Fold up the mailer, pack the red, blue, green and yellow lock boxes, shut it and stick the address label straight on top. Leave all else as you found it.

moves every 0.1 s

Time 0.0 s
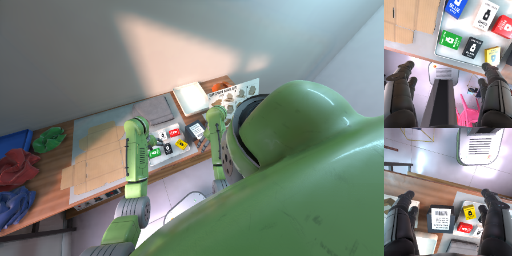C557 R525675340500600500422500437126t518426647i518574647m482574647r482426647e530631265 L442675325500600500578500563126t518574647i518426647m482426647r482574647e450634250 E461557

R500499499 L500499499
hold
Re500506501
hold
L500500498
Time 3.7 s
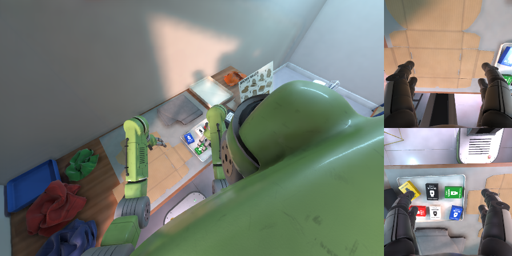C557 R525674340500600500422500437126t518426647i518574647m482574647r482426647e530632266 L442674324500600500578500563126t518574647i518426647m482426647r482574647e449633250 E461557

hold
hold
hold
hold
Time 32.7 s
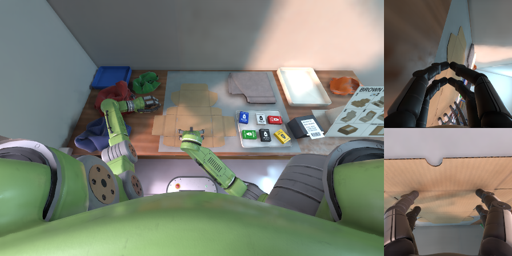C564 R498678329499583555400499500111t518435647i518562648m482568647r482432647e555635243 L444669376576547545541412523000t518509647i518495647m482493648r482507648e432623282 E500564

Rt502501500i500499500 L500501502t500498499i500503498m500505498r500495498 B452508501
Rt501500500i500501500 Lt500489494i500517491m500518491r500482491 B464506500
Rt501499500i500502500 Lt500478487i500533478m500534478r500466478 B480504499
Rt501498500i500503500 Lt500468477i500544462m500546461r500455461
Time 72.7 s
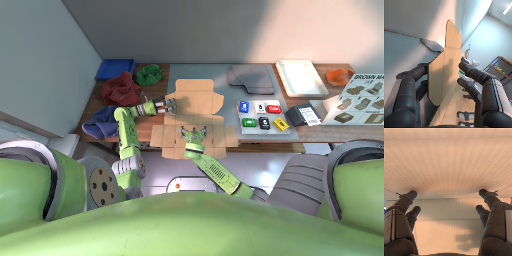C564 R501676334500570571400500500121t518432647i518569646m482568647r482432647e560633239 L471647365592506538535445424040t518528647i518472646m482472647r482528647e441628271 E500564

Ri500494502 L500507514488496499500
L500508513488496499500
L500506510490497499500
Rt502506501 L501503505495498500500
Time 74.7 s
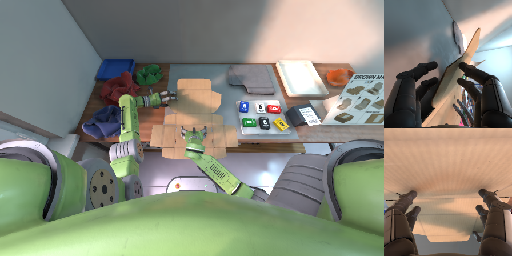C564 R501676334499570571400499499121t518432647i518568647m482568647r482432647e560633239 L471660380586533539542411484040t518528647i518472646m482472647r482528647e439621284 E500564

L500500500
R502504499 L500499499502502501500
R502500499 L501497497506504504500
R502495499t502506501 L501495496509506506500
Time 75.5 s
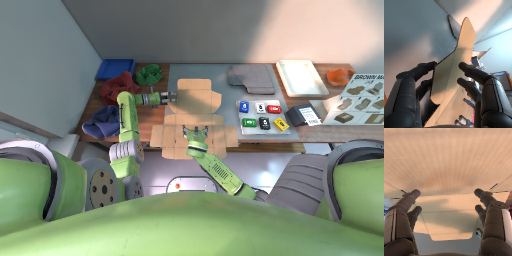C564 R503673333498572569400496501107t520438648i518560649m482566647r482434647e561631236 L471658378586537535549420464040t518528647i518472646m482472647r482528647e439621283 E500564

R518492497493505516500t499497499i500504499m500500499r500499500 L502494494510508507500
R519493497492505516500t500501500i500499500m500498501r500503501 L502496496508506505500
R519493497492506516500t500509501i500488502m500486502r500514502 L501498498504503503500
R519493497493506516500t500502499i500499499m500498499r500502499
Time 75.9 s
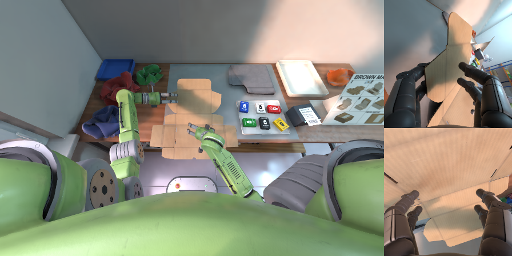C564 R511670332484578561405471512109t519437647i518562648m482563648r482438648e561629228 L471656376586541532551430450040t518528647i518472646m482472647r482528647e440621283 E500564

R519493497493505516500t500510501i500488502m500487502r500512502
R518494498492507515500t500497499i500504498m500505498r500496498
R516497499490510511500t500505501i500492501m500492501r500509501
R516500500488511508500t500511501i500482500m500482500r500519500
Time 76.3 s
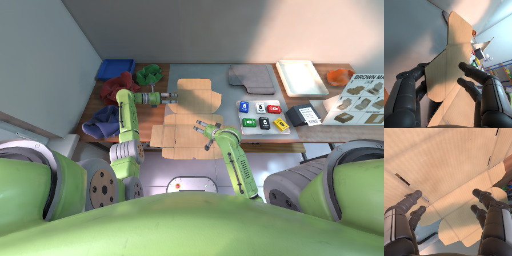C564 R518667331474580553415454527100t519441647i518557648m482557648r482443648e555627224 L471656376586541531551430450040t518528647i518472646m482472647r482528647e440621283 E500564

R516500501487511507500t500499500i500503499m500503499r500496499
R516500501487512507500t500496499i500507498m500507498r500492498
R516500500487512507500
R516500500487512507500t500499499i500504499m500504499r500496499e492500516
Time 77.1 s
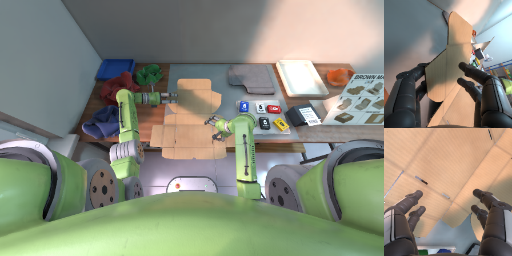C564 R531668332470590531442456569098t519443647i518557647m482557647r482443647e549625236 L471656376586541531551430450040t518528647i518472646m482472647r482528647e440621283 E500564

R516500500487511507500t500510500i500490501m500490501r500510501
R513500500490509505500t500501500i500499500m500498500r500502500e500500516 Le500499501
R506500500495505502500t500506500i500487500m500487500r500513500
Rt500496499i500503499m500503499r500497499
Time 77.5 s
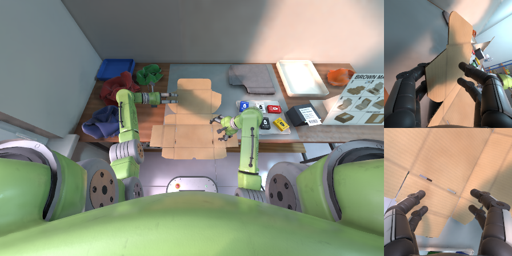C564 R536668332466591523454463581088t519448647i518551647m482551647r482449647e548624242 L471656376586541531551430450040t518528647i518472646m482472647r482528647e440620283 E500564

R503499499498502501500t500498500i500500499m500501500r500499500
R500499499500500500500t500497500i500506500m500506500r500494500
hold
Ri500502500
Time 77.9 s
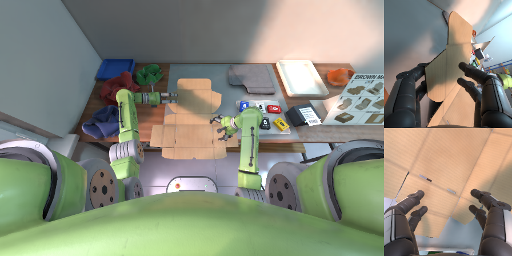C564 R536668332466591523454463581091t519446647i518553647m482553647r482447647e548624242 L471656376586541531551430450040t518528647i518472646m482472647r482528647e440620283 E500564

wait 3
R500500500 L500499500
R500500502 L500500502 B497500500
R500500505 L500500505 B494500500
R501499507 L501499506 B492500500
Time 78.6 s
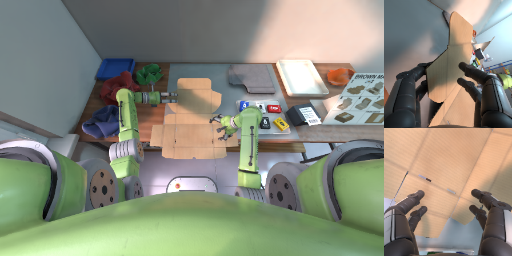C564 R536668333466591522454463581091t519446647i518554647m482553647r482446647e548624243 L471656377586541531551430450040t518528647i518472646m482472647r482528647e439620284 E500564

R501498508 L500498508 B490500500
R500499511 L500499511 B487500500
R500500513 L500499513 B485500500
R500499514 L500499513 B485500500
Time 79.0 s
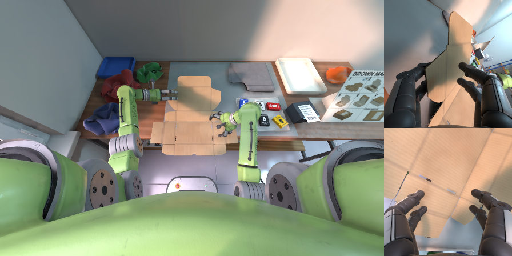C564 R536668338466591522454463581091t519446647i518554647m482553647r482446647e549625248 L471656382586541531551430450040t518528647i518472646m482472647r482528647e438618289 E500564

R500499514 L500499514 B485500500
R500500515 L500499515 B485500500
R501500514 L501500514 B485500500
R501499512 L501499513 B486500500
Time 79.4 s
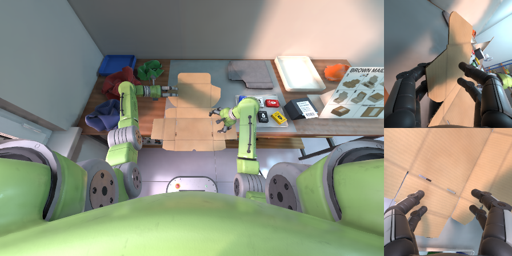C564 R536668344466591522454463581091t519446647i518554647m482553647r482446647e550624254 L471656388586541531551430450040t518528647i518472646m482472647r482528647e437615295 E500564

R500499510 L500499510 B488500500
R500499509 L500499508 B490500500
R500499507 L500499507 B492500500
R500500504 L500500505 B495500500
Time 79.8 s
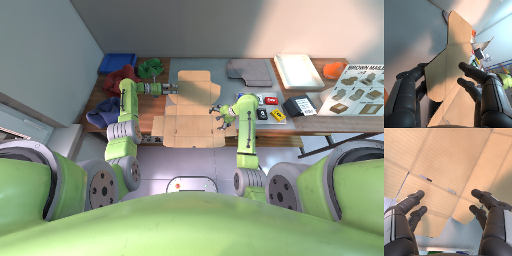C564 R536668349466591522454463581091t519446647i518554647m482553647r482446647e550624259 L472656393586541531551430450040t518528647i518472646m482472647r482528647e437613301 E500564

R500500502 L500499502
hold
hold
R500499499
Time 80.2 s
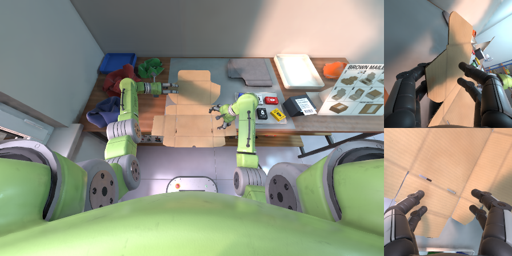C564 R536668349466591522454463581091t519446647i518554647m482553647r482446647e550624259 L471656393586541531551430450040t518528647i518472646m482472647r482528647e437613301 E500564

hold
hold
hold
hold
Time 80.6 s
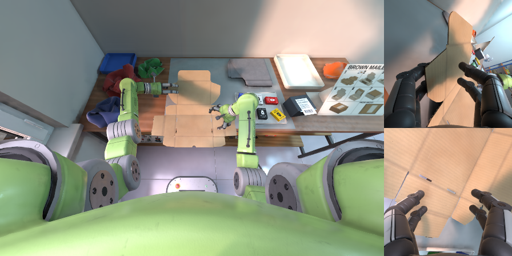C564 R536668349466591523454463581091t519446647i518554647m482553647r482446647e550624259 L471656393586541531551430450040t518528647i518472646m482472647r482528647e437613301 E500564

R507500500495505503500t500503500i500498500
R513501500490510506500t500506500i500495500m500496500r500504500
R517501500488512507500i500495500
R517501500487512507500i500496500
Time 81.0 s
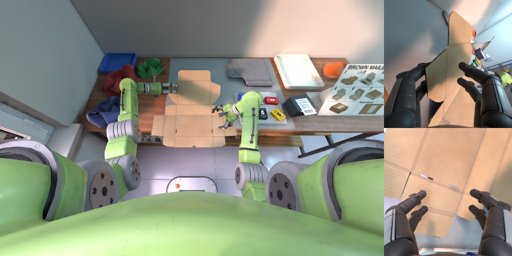C564 R540668350462591516466470589083t519451647i518550647m482551647r482449647e551622264 L471656393586541531551430450040t518528647i518472646m482472647r482528647e437613301 E500564

R516500500487511507500t500497500i500499500m500500499r500500499
R516500500488511508500t500507500i500485500m500486500r500514500
R516501500488512507500t500499500i500499500m500499500r500501500
R516501500487512507500t500506500i500491500m500490500r500510500
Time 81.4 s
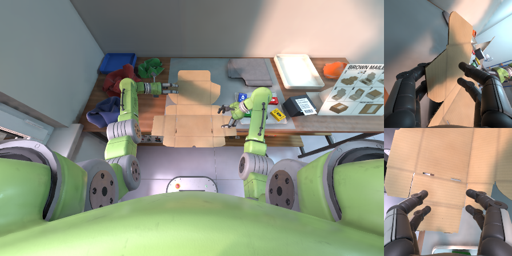C564 R546669350455589508482483597074t519454647i518543647m482545647r482455647e555618271 L471656393586541531551430450040t518528647i518472646m482472647r482528647e437613300 E500564

R516501500487512507500t500497500i500506500m500505500r500495500
R517502500489511507500i500505500
R522510499493507504500r500495500
R525517498
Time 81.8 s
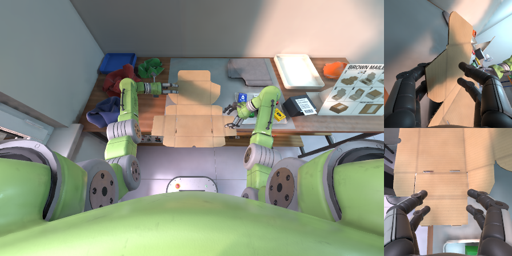C564 R554671350447585500500500600079t519452647i518547647m482547647r482453647e560615277 L471656393586541531551430450040t518528647i518472646m482472647r482528647e437613300 E500564

R517516498
R506509499
hold
hold
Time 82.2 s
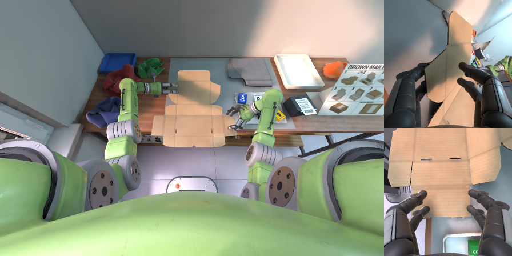C564 R558676350447585500500500600080t519452647i518548647m482548647r482452647e562616278 L471656393586541531551430450040t518528647i518472646m482472647r482528647e436613300 E500564

hold
R500500499
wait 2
R500501499
R500503499
R500504499r500500499
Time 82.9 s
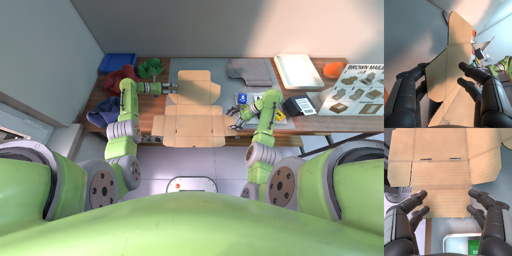C564 R559676350447585500500500600080t519452647i518548647m482548647r482452647e562616279 L471656393586541531551430450040t518528647i518472646m482472647r482528647e437613301 E500564

R500505499m500500499
R500507499
R500508499
Rr500502501
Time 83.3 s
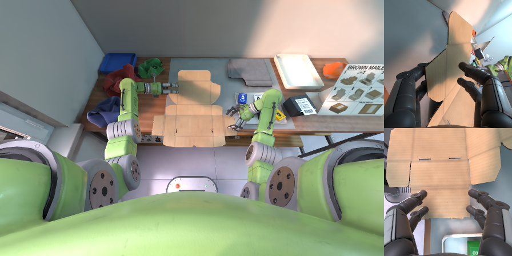C564 R559676351447585500500500600080t519452647i518548647m482547645r482450645e562617280 L472656394586541532551430450040t518528647i518472646m482472647r482528647e437613301 E500564

Rm500502501
Rr500503502
Rr500504502
Rm500503501 L501499499501501500500
Rr500505502 L500494494506504502500
Rr500505502 L498490488512508504500
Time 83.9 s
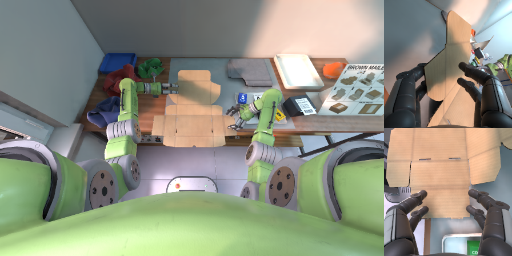C564 R559676351448585500500500600080t519452647i518548647m482546646r482450646e562616280 L472656393586540531551431449040t518528647i518472646m482472647r482528647e437613301 E500564

Rm500504502r500506502 L498487485514511505500
L499487484514513504500
R500508498500501501500m500504501 L500488484514513504500
Rm500505501r500506501 L500490484513513503500
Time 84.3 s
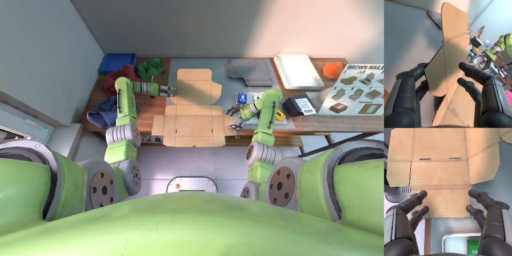C564 R559676351448585500500500600080t519452647i518548647m482546647r482450647e562616280 L470650386588540525544449426040t518528647i518472646m482472647r482528647e437615297 E500564

Rm500505500 L499490484513512503500
Rr500507501 L499491483512512503500
Rm500506500 L499492483512512502500
L499493482511512502500
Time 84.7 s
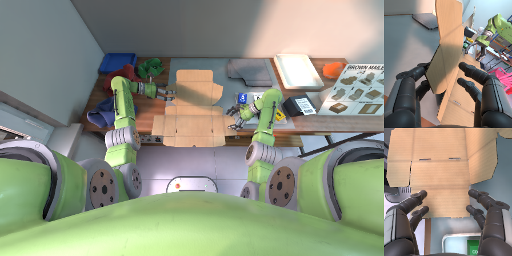C564 R559676351448585500500500600080t519452647i518548647m482547647r482450647e562616280 L470647379590540517532466412040t518528647i518471646m482472647r482528647e436615295 E500564

Rm500506500r500508501 L499493482511512502500
L499494482511511501500
Rm500507500 L499495482510511501500
L499496482510511501500
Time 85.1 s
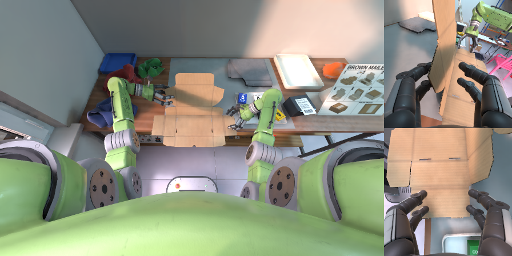C564 R559676351448585500500500600080t519452647i518548647m482547647r482451647e562616280 L469644372591540511520480404040t518528647i518471646m482472647r482528647e436616292 E500564

Rr500509501 L499497482510511501500i500502501
Rr500509501 L499498481510511500500
Rm500507499r500509500 L499499481510510500500i500502500
L499501481511509500500t500499500i500503500m500501500r500499500
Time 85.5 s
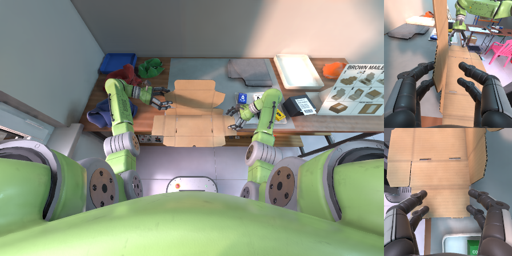C564 R559676351448585500500500600080t519452647i518548647m482547647r482451647e563616280 L468643363591540502504497400040t518528647i518472647m482472647r482528647e436616289 E500564

Rm500508499r500509500 L500502482511508501500t500495499i500508498m500507499r500493499
L500503482511507501500t500489497i500516495m500516496r500485496
Rr500509501 L500504483511506501500t500481493i500527489m500527489r500474490
L500504483512506501500t500483494i500526489m500526489r500475490
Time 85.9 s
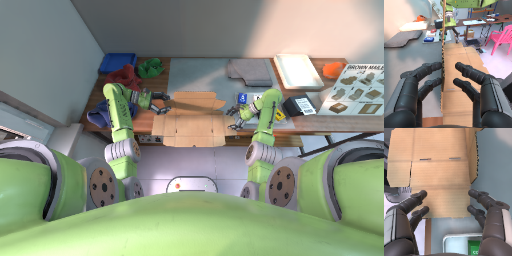C564 R559676351448585500500500600080t519452647i518548647m482549646r482451646e562616280 L467644355591542500494514401016t518517644i518485643m482484644r482515643e438619283 E500564

Rm500506501r500510501 L500505484512506501500t500506503i500491504m500492503r500508504
Rm500502501 L500506484512506501500t500511506i500483508r500515507
Rm500496501 L500507484511506501500t500512505i500480508m500481508r500517507
Rm500494500 L500507484512507501500t500502501i500489504m500491504r500505502
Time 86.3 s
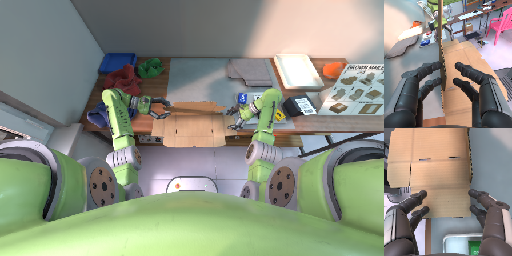C564 R559676351448585499501502600080t519452647i518548647m482554647r482451646e563616281 L467647348590543500486531406027t518521647i518478647m482478647r482521647e439621276 E500564

Rm500494500 L500508484512507501500t500499500m500501501
Rm500494500 L500509484512506501500t500496500i500501500m500506499r500495500
L501510485512506500500t500496499i500511497m500510497r500493498
Rm500496500r500510502 L501511486512507501500t500489496i500524491m500521492r500482493
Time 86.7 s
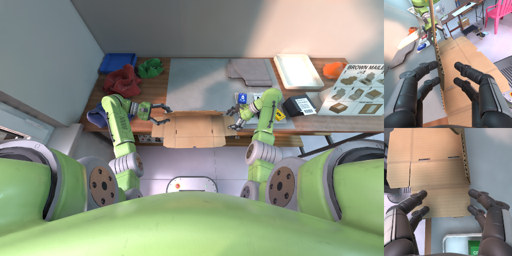C564 R559676351448585499501502600080t519452647i518548647m482549646r482452646e562616281 L466650342590544500477547415028t518519647i518474648m482478648r482519647e441624271 E500564

Rm500496500 L500512486512507501500t500480491i500535484m500532484r500471485
L500512486512506501500t500480490i500532483m500531483r500472484
Rm500496500 L500513487512506501500t500484491i500525485m500526484r500475485
L500514488512507501500t500491495i500515493m500518491r500482491
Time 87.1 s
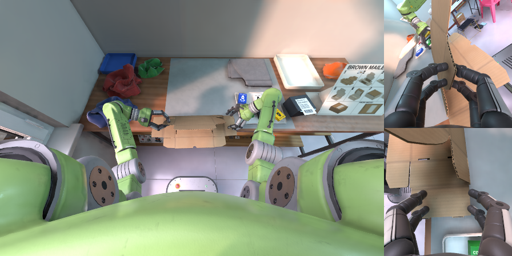C564 R559676351448585499501502600080t519452647i518548647m482549646r482451646e562616281 L466655336589545500470561427000t518508642i518494641m482493642r482507642e442627265 E500564

Rm500495500r500511501 L500516488512508501500t500494497i500510495m500513494r500487494
L500517489513508501500
L500518490513508501500m500512495
L500519490512508501500t500494496i500510495m500512495
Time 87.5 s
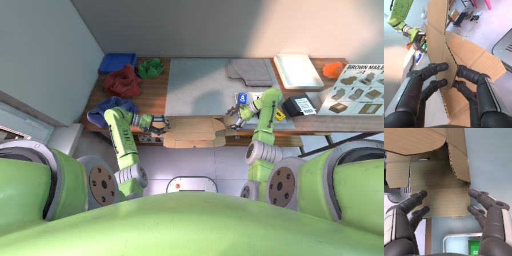C564 R559676351448585499501502600080t519452647i518548647m482550646r482452646e562616281 L466661332589546501463572442000t518509643i518493642m482492642r482508643e444630262 E500564

Rm500494501 L500521491512508501500i500509495m500511495r500487493
L501522492512508501500t500494496i500510495m500512495
Rm500493501 L501522493512509501500t500490495i500513493m500516493r500484491
Rm500493500 L501521493511509501500t500484491i500520488m500524489r500477486
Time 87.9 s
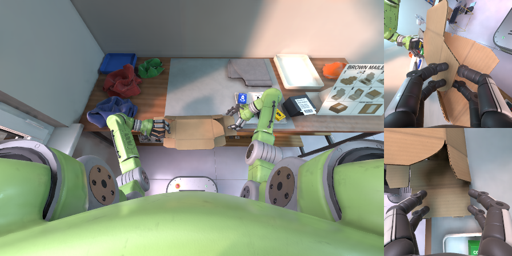C564 R559676351448585499501502600080t519452647i518548647m482549647r482452646e562616281 L466669329589546502457583464003t518512644i518494641m482489641r482508643e445634259 E500564

L501516495506506501500t500480489i500522486m500528486r500474483
Rm500493500 Lt500479488i500522486r500474483
Li500520487
Rm500492500 Li500520488r500476484
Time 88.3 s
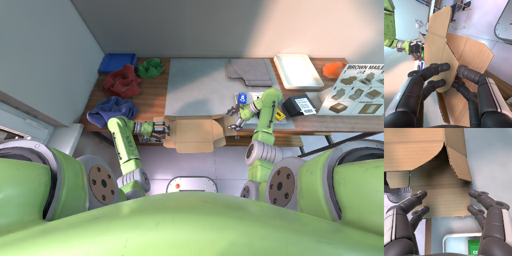C564 R559676352447585499501502600080t519452647i518548647m482549647r482452646e562616281 L465671328589545503457586473000t518513644i518496640m482489640r482506642e445635258 E500564

Lt500480488i500519488m500528487
Rm500492499 Lt500481489i500518489m500527488r500477485
hold
Lr500478485
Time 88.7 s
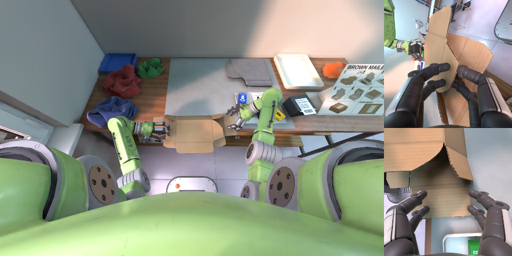C564 R559676351448585499501502600080t519452647i518548647m482549647r482452646e562616281 L465671328589545503457586473000t518513644i518496640m482489641r482506642e445635258 E500564

hold
Rm500491500
Lt500482490i500517490m500526489r500479486
Rm500490500
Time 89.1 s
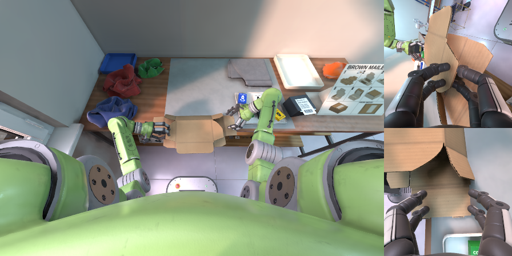C564 R559676352448585499501502600080t519452647i518548647m482549646r482452646e562616281 L465671328589545503457586473000t518513644i518496640m482489641r482506642e445635258 E500564

hold
hold
hold
Rm500489500
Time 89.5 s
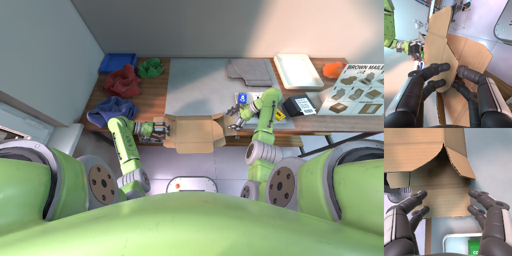C564 R559676352448585499501502600080t519452647i518548647m482549646r482452646e562616281 L465671328589545503457586473000t518513645i518497640m482489641r482506642e445635258 E500564

Li500516490m500525489r500479487
Rr500511502
Lr500480487
Rm500488500
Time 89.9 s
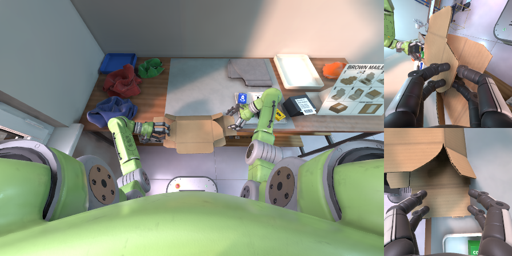C564 R559676352448585499501502600080t519452647i518548647m482549646r482452647e562616282 L465672328589545503457586473000t518513645i518497640m482489641r482506642e445635258 E500564

hold
Rr500512501 L501504499497502502500
hold
hold
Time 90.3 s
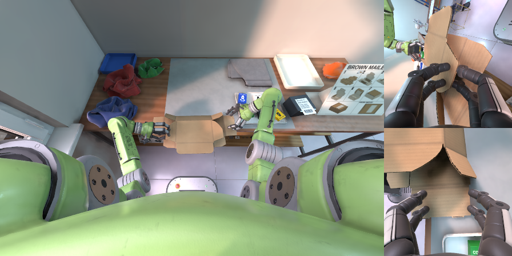C564 R559676352448585499501502600080t519452647i518548647m482549647r482451647e562616282 L465672328589546503457586473000t518513644i518497640m482489641r482506642e445635258 E500564

hold
Rm500488500
hold
hold
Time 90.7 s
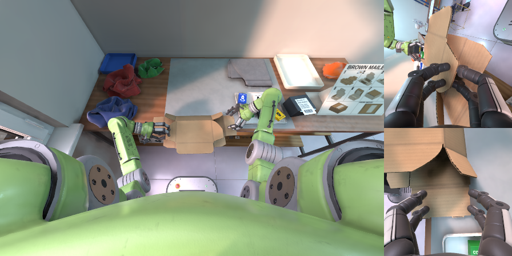C564 R559676352448585499501502600080t519452647i518548647m482549647r482452647e562616282 L465672328589546503457586473000t518513644i518497640m482489641r482506642e445635258 E500564

Rm500487500
Rm500487499r500512500 Lt500485492i500513493m500522492r500483490
L502502498494501502500t500489494i500508496m500517495r500488493
L502499497492499502500t500490495i500506497m500515496r500490494
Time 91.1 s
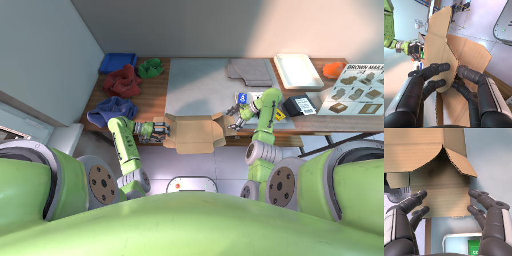C564 R559676352448585499501502600080t519452647i518548647m482549647r482451647e562616281 L465671327589546502456586472000t518513645i518496640m482489641r482506643e445635258 E500564

Rm500487499r500513500 L502498496491499501500t500494497i500501500m500510499r500495497
L502497495491499501500t501501500i500491504m500499503r500505502e500500500
L502495497490498501500t501508502i500483506m500491504r500514504
Rr500514501 L501494500490497501500m500492504r500514504
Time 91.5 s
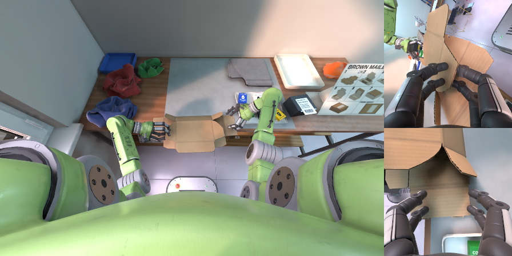C564 R559676351448585499501502600080t519452647i518548647m482548646r482451646e563616281 L465669326589546501457583464005t518514645i518493642m482487644r482508643e446634257 E500564

L501493502490496501500t500512502i500485503m500487503r500516503
L500492502490496500500t500504501i500495501m500493502r500506501
Rr500515502 L500489503488494500500t500506500i500493500m500489501r500507500
Rm500488500 L499486505486493500500t500506500i500492500m500488500r500507500
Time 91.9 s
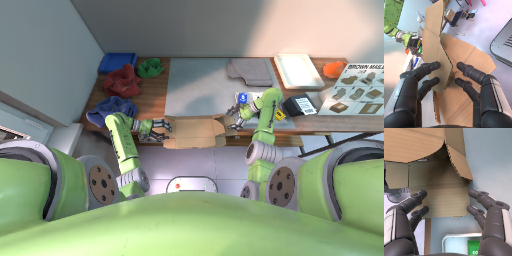C564 R559676351448585499501502600080t519452647i518548647m482547646r482451646e562616281 L465665327588547500460575447031t519524647i518477647m482474647r482523647e445632258 E500564

L500483508485492499500i500493500
Rr500515501 L502481510485492499500m500494499
L503481512485492499500i500498500m500502499
Rr500516501 L503482513486493499500m500505499
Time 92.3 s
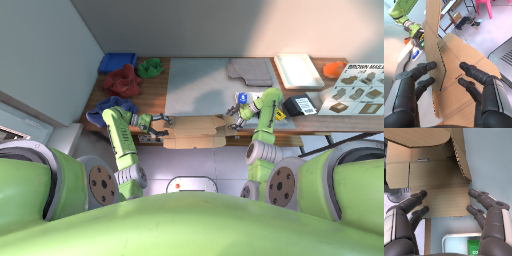C564 R559675351448585499501502600080t519452647i518548647m482547647r482451647e563616281 L466658331589546500468561428044t519530647i518470647m482465647r482530647e444628262 E500564

L502483514486493498500m500505500
L502484515486493499500
Rm500489500 L502485516486493499500m500502500
L502485517487493499500
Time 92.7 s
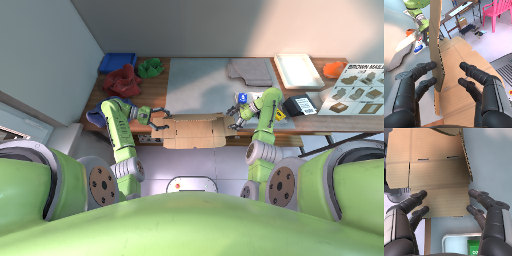C564 R559675351448585499501502600080t519452647i518548647m482547647r482451647e563616281 L466651338590544499477545414044t519530647i518470647m482469647r482530647e442624268 E500564

L502487518487493499500
L502488519486493499500
Rr500517500 L502490520486493499500
Re499504495 L502491520487493499500e495496517
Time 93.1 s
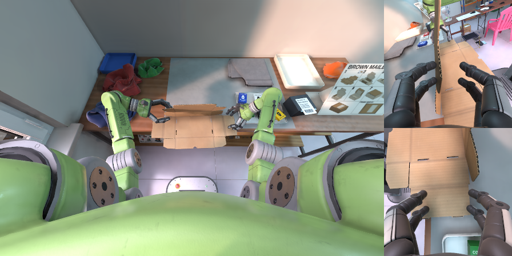C564 R559675351448585499501502600080t519452647i518548647m482547647r482451647e563616281 L467646345591542499485529405044t519530647i518470647m482469647r482530647e439620275 E500564

L502492520487493499500
L502493520487493499500
L502494521487493499500
Rm500489499 L503496521486493499500
